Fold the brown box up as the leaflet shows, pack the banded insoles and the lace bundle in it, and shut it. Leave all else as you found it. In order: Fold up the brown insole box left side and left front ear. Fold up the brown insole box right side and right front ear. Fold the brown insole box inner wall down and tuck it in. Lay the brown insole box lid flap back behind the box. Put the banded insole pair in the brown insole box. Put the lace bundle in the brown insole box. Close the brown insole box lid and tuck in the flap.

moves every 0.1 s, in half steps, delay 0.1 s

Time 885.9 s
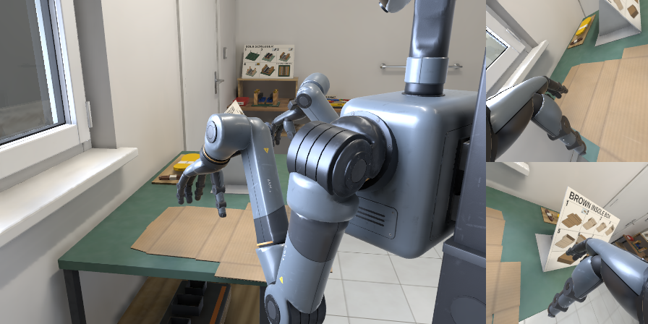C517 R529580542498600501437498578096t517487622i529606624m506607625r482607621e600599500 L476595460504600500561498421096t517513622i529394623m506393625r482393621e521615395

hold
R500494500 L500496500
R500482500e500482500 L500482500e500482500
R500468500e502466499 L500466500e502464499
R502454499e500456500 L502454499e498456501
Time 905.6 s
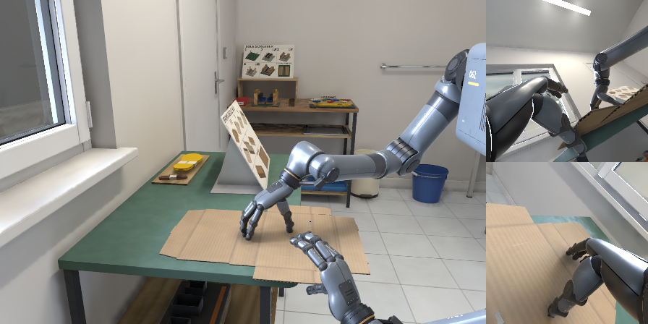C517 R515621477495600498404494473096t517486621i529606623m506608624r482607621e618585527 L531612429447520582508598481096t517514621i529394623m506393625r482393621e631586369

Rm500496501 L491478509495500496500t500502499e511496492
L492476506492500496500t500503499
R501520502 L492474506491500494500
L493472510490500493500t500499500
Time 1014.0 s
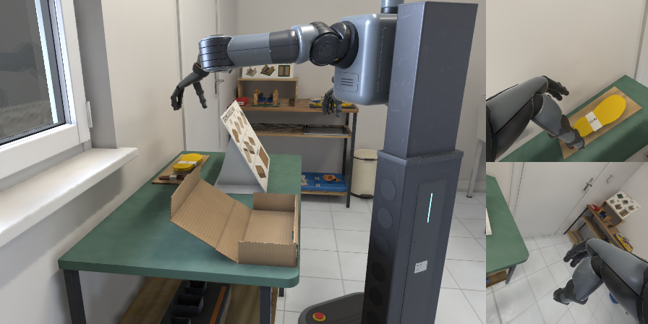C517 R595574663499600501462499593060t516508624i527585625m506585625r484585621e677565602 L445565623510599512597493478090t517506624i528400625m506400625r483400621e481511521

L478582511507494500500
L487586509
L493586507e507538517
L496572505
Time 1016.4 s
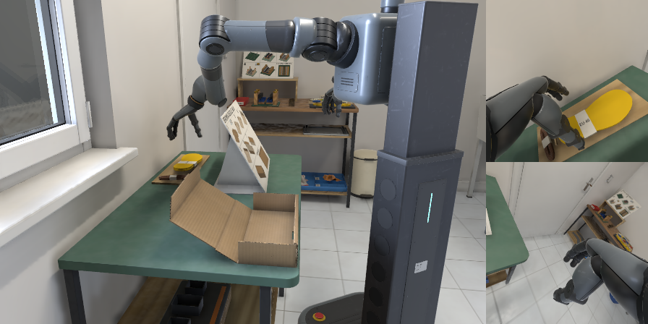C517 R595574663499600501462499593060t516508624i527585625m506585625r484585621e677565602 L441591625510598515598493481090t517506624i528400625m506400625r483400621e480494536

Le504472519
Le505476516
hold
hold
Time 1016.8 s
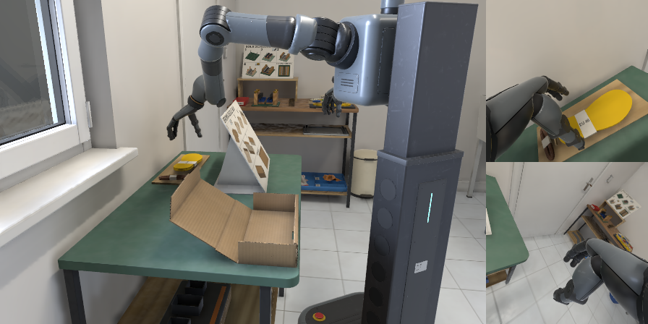C517 R595574663499600501462499593060t516508624i527585625m506585625r484585621e677566603 L441591625510598515598493480090t517506624i528400625m506400625r483400621e481490539

hold
hold
L500502500t500501500i500499500m500498500r500498500
L498514501503506500500t500503499i500497499m500497500r500497500
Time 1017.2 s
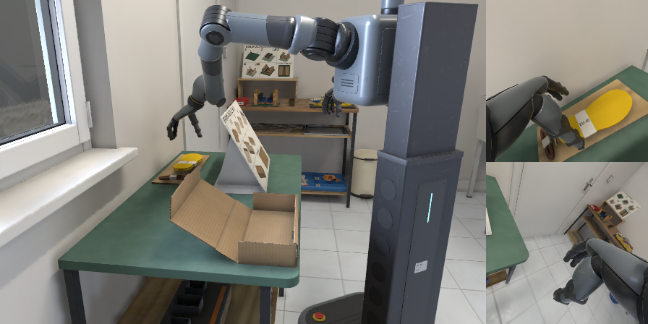C517 R595574663499600501462499593060t516508624i527585625m506585625r484585621e677566603 L441591625510598515598493480090t517506624i528400625m506400625r483400621e481490539

L496530501506514498500m500497500
L491548501509520499500
L488562501512522499500
L496572501509518499500
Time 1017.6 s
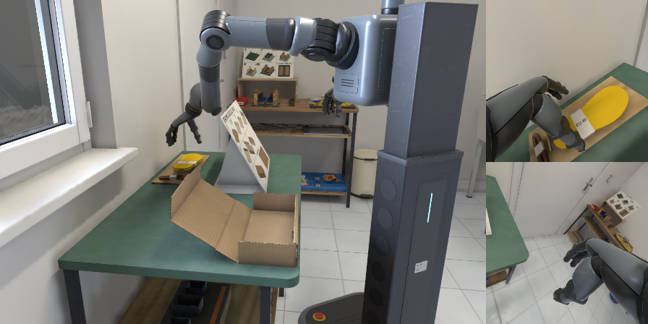C517 R595574663499600501462499593060t516508624i527585625m506585625r484585621e677566603 L439601626513597520594494467095t517509623i529397624m506397625r482398621e480496539

L503576500506510498500
L506570501
L504558499e504540519
L503542500
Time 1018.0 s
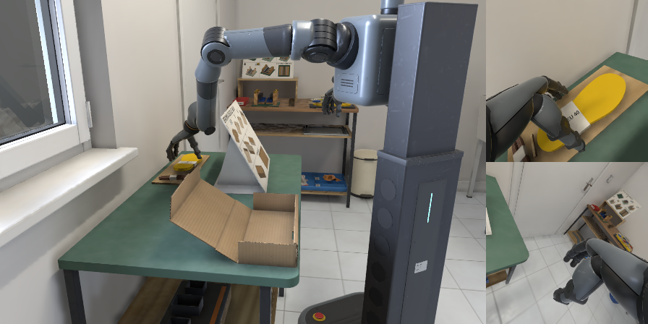C517 R595574663499600501462499593060t516508624i527585625m506585625r484585621e677566602 L440616626515597521592493462096t517509623i529397624m506397625r482397621e481506543

L501530502
L500516500
hold
hold
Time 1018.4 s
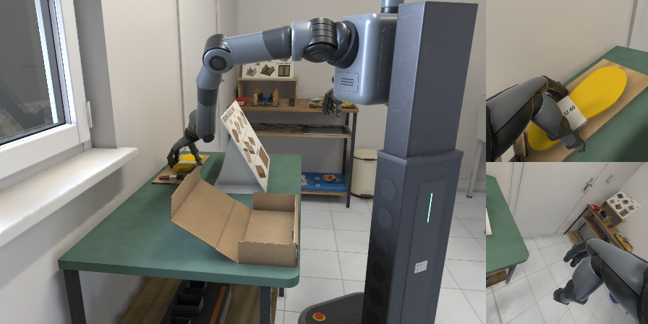C517 R595574663499600501462499593060t516508624i527585625m506585625r484585621e677565602 L440620627515596521593494463096t517509623i529397624m506397625r482397621e481509544

Lt500494501i500505501m500502500r500503500
Lt500489501i499510501m500508500r501508500
Lt500486501i499513501m500512500r501512500
Lt500489500i499511500m500512500r501512500
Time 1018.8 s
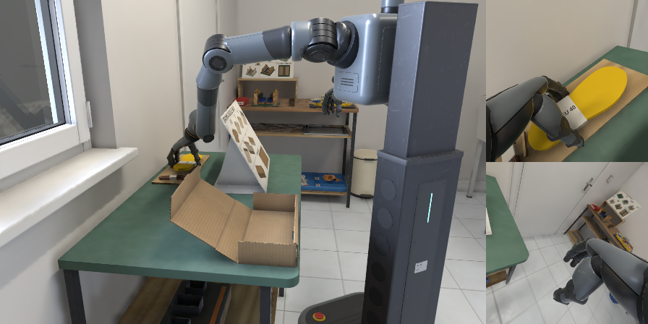C517 R595574663499600501462499593060t516508624i527585625m506585625r484585621e677565602 L440620627515596521593494463078t517499624i528406625m506404625r483405621e481509544

Lt500491500i499510500m500512500r501512500
Lt500502500i500497500m500512500r501511500
Lt500494500i501500500m500499500r500502500
Lt501484500i500504500m500498500r500498500
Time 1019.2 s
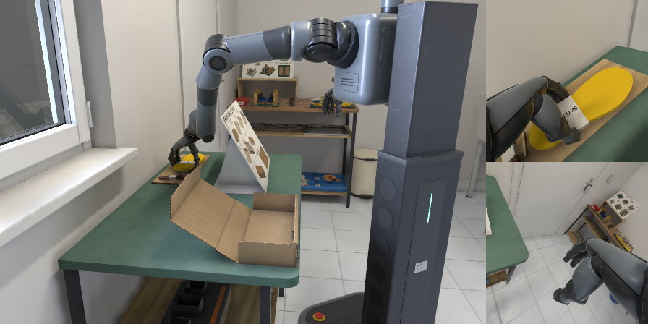C517 R595574663499600501462499593060t516508624i527585625m506585625r484585621e677565602 L440620627515596521593494463068t517497624i527410625m506415625r484416621e481509544

Lt501476498i499510500m500498499r500495500
Lt501481499m500503499r500502500
Lt501482498i499512500m500508499
Lm500509499
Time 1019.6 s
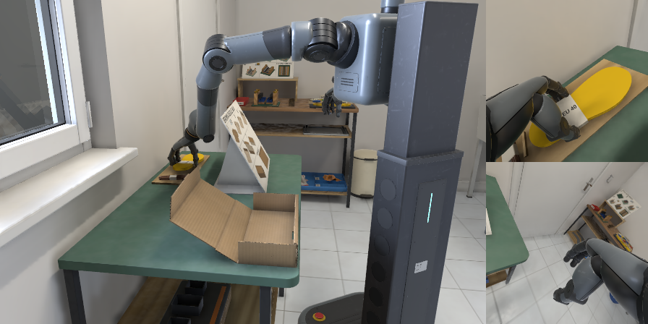C517 R595574663499600501462499593060t516508624i527585625m506585625r484585621e677565602 L440620627515596521593494463064t517491624i527410625m506411624r484412621e481509544

hold
L500498500t502481498r500504500
L503488500
L503476500
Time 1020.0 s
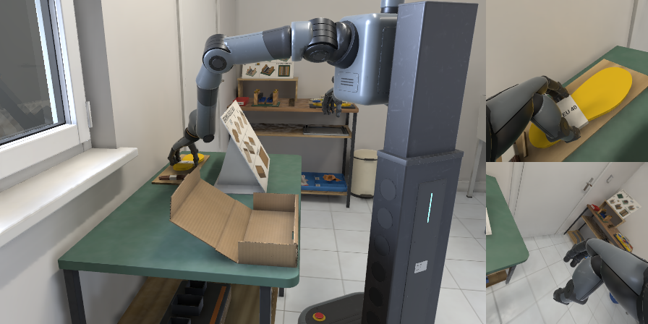C517 R595574663499600501462499593060t516508624i527585625m506585625r484585621e677565602 L440620627515596521593494463063t517492624i527412625m506412624r484413621e481509544

L500460500
L499446498
L499430498
L500420500
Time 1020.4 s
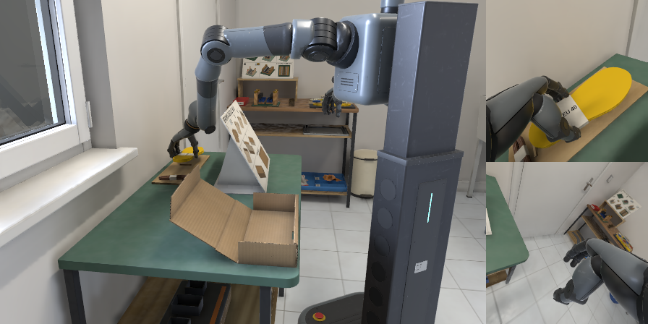C517 R595574663499600501462499593060t516508624i527585625m506585625r484585621e677565602 L440607627515597522593494463063t517492624i527412625m506412624r484413621e480500540

L500412503e502438479
L500406503e504442478
L504404502
L504406499
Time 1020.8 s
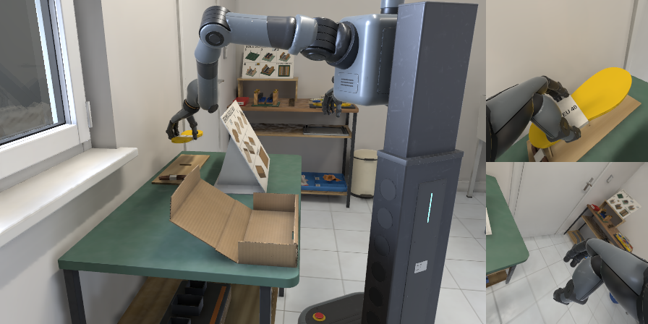C517 R595574663499600501462499593060t516508624i527585625m506585625r484585621e677566602 L440587627515596522593494463063t517492624i527412625m506412624r484413621e481488534

L505408496
L506410495500502500500
L512410499500504500500
L517410500499506498500
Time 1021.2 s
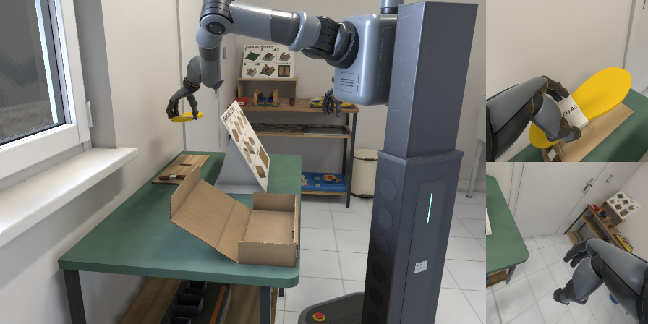C517 R595574663499600501462499593060t516508624i527585625m506585625r484585621e677566602 L442567626515596522592494462063t517492624i527412625m506412624r484413621e483481525

L524410500499508498500
L530414498498510501500
L528428497498508501500
L522448499500506500500
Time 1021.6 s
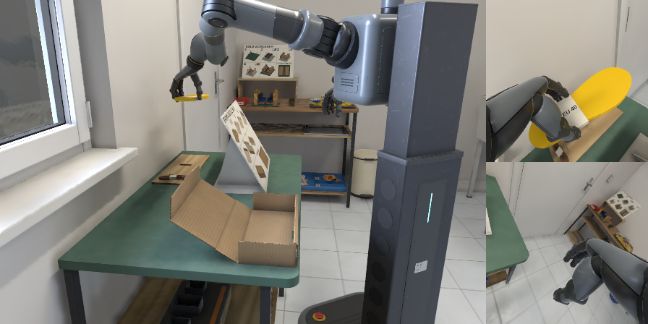C517 R595574663499600501462499593060t516508624i527585625m506585625r484585621e677566602 L448549626516597520590494456063t517492624i527412625m506412624r484413621e485478518

L511474502
hold
hold
hold
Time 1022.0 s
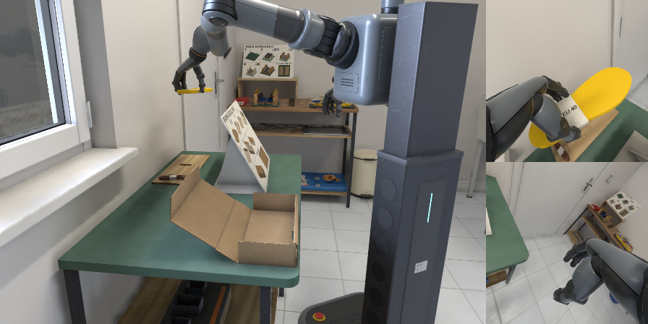C517 R595574663499600501462499593060t516508624i527585625m506585625r484585621e677566602 L449546626517597520589494455063t517492624i527412625m506412624r484413621e485478517

L500498500
B495500503
B485500508
B474500515
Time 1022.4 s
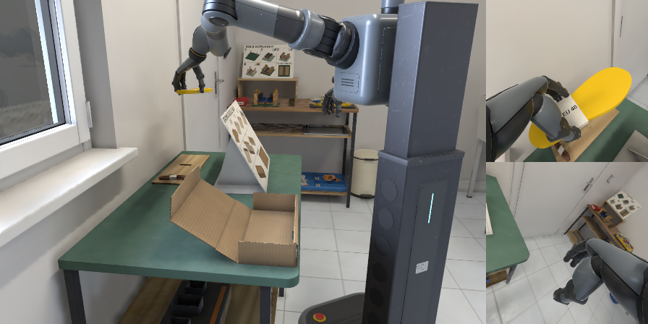C517 R594574661499600500461499592060t516508624i527585625m506585625r484585621e677566600 L449546623517597519589494456063t517492624i527412625m506412624r484413621e486478513

B464499521
L503494488t500481499m500506500 B456499527
R501496494 L501496492 B448499530
B442498532
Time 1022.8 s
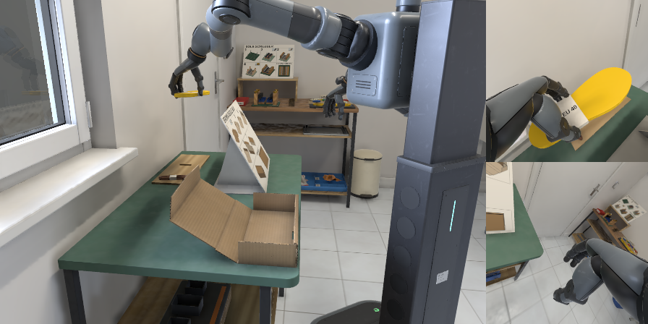C517 R593574641499600501454499589060t516508624i527585625m506585625r484585621e680566588 L451546592515597521592494463063t516492624i527412625m506412625r484413621e496478486

R502500499 B438498535
B435498536
B434498536
L503498498 B435498536
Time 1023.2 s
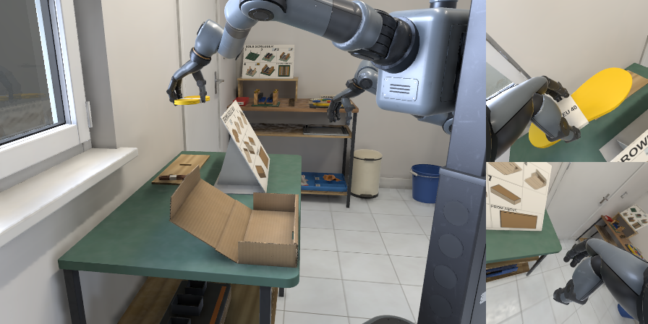C517 R593574613499600501445499583060t516508624i527585625m506585625r484585621e686566570 L458546548513597523596494473063t516492624i527412625m506412625r484413621e515478448

B437498535
B441498532
B448498529
Lt502480498 B456499524
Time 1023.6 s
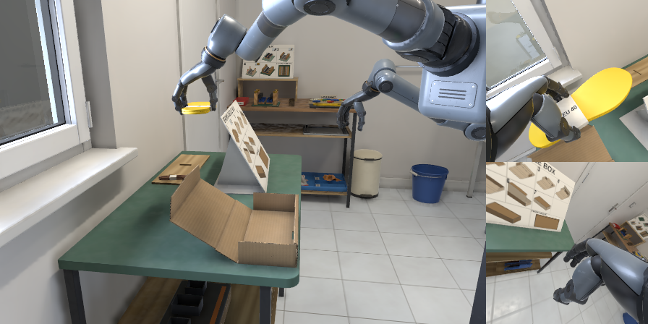C517 R597573586498600501436498577060t516508624i527585625m506585625r484585621e693566554 L469546508510597524598494483063t516492624i527412625m506412625r484413621e536478415

B464499518
L497502510 B473499514
R499502506 B484500509
hold
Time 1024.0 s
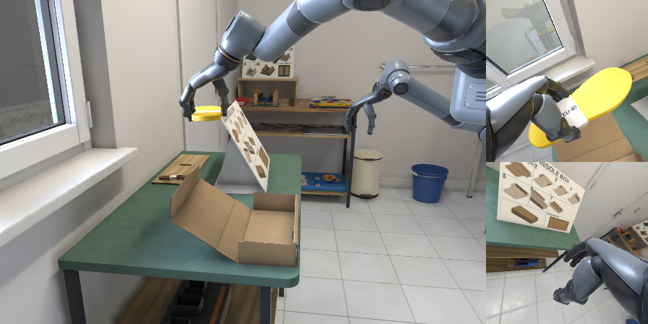C517 R600573574498600501433498574060t516508624i527585625m506585625r484585621e697566546 L476545490509597525599494488063t516492624i527412625m506412625r484413621e546478401

hold
hold
hold
hold
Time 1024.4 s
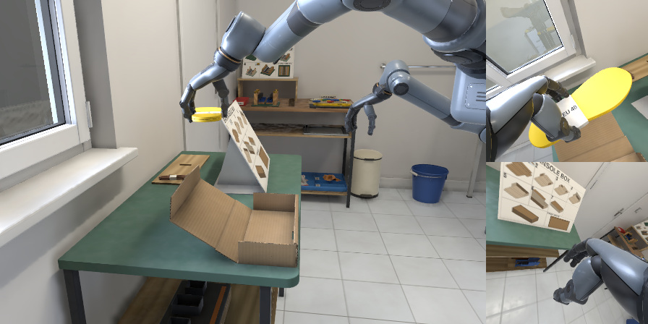C517 R600574576499600500433499574060t516508624i527585625m506585625r484585621e698566546 L475546492509597524599494487063t516492624i527412625m506412625r484413621e546478401

hold
hold
hold
hold
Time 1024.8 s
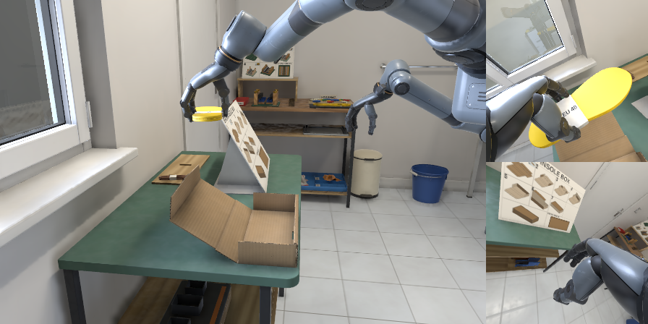C517 R600573575498600500433499574060t516508624i527585625m506585625r484585621e697566546 L476546491509597524599494488063t516492624i527412625m506412625r484413621e546478401

hold
hold
hold
Le498510497
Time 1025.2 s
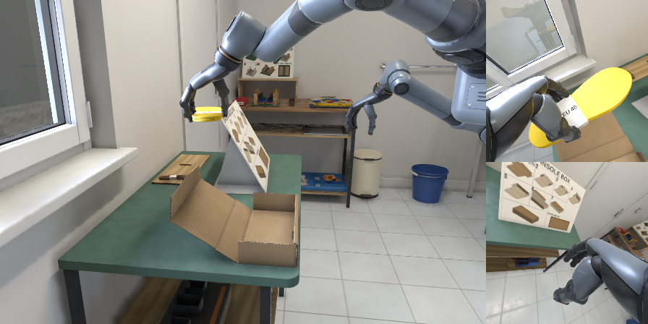C517 R600573575498600500433499574060t516508624i527585625m506585625r484585621e697566546 L475546491509597524599494488063t516492624i527412625m506412625r484413621e546478401

hold
Le499512496
hold
Le499514496
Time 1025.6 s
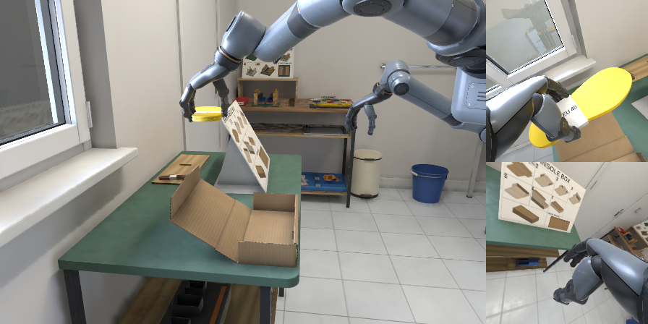C517 R600574575499600500433499574060t516508624i527585625m506585625r484585621e697566546 L475546491509597524599494488063t516492624i527412625m506412625r484413621e546480400

hold
Le498516497
hold
Le498516497
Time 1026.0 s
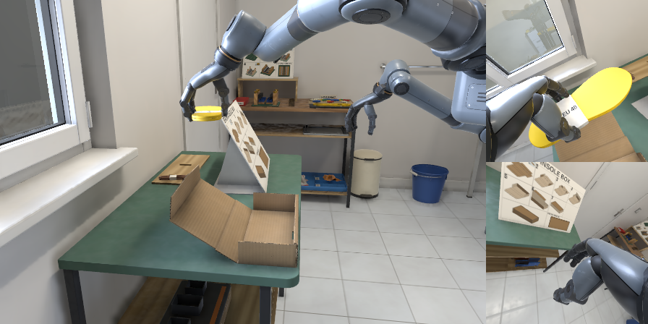C517 R600574575498600500433499574060t516508624i527585625m506585625r484585621e697566547 L475546491509597524599494488063t516492624i527412625m506412625r484413621e546483399

Le496520495
Lt503481498e496522495
Le498522497
Le498528497
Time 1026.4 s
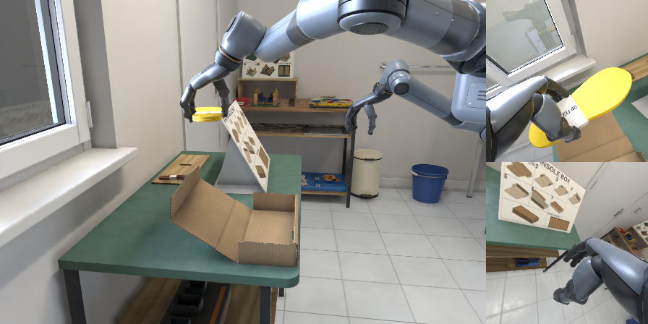C517 R600574575499600500433499574060t516508624i527585625m506585625r484585621e698565546 L476546491509597524599494488063t517492624i527412625m506412625r484413621e545486398

Le496534495
Le496540495
Le496550498
L501500502e496560498
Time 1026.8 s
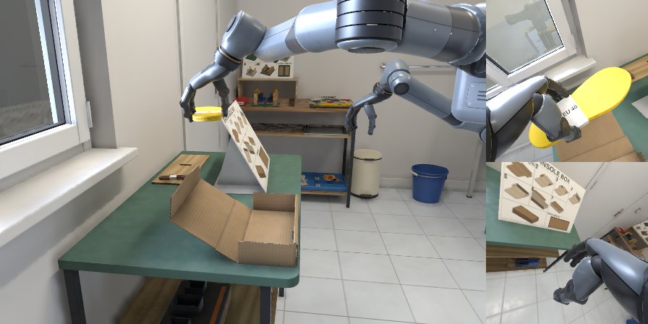C517 R600574575499600500433499574060t516508624i527585625m506585625r484585621e697566546 L475546491509597524599494488063t518492624i527412625m506412625r484414621e544497397

Le495570506
Lt500480498e499582508
L500500500e500586517
Le503588525
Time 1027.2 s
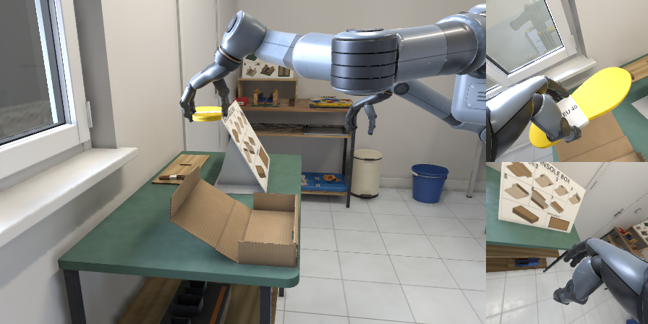C517 R600574575499600500433499574060t516508624i527585625m506585625r484585621e697565546 L475546491509597525599494488063t517492624i527412625m506412625r484414621e544509398

Le505586534
Le507584540
Le508572541
L500500500e506542528
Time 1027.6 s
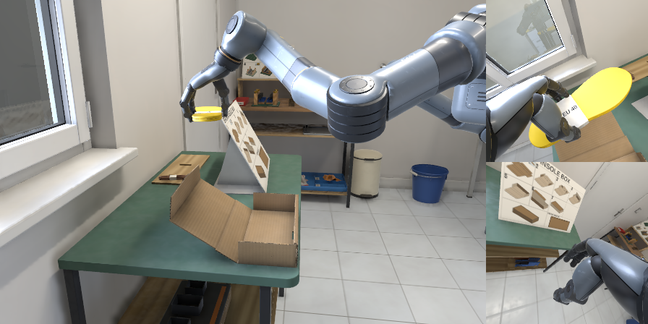C517 R600574575499600500433499574060t516508624i527585625m506585625r484585621e697566546 L475546491509597525599494488063t517492624i527412625m506412625r484413621e545532407

hold
hold
hold
hold
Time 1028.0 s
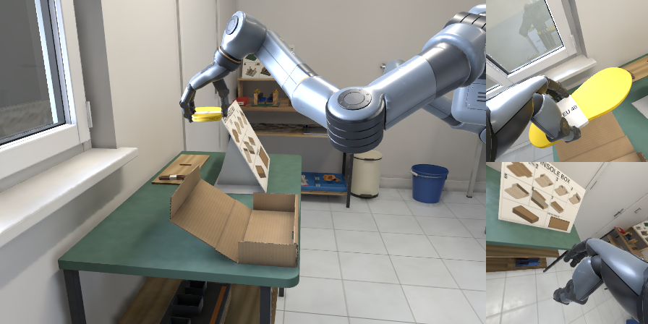C517 R600573575498600500433499574060t516508624i527585625m506585625r484585621e697566546 L475546491509597524599494488063t517492624i527412625m506412625r484413621e546533409

L514520495500502500500
L528542487500504500500
L541564478500506500500
L549580472500510500500
